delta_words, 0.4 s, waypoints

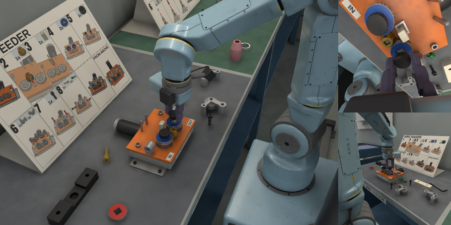R 5 605 680, 0 100 0, -71 0 70, 24. Camera 698, -2 66 75, 100 3 0

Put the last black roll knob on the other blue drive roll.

R down 8 cw 1 close 9
